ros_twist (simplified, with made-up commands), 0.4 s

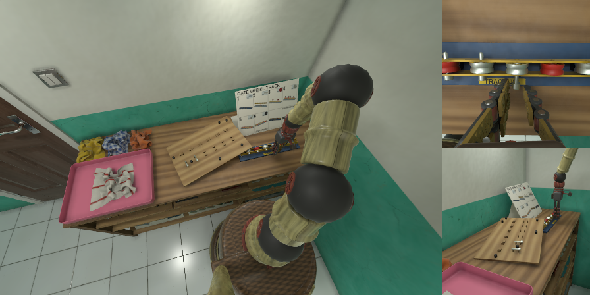R 459 -284 54, 0 1 -100, 5 -100 -1, 23. Base. Camera 43 171 932, 50 -13 -85, -25 -97 0

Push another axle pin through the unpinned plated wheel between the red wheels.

twist: {linear: {x: -0.026, y: 0.001, z: -0.006}, angular: {x: 0.00, y: 0.00, z: 0.00}}
gripper: {position: 0.023}
cmd_vel: {linear: {x: 0.000, y: 0.000}, angular: {z: 0.000}}
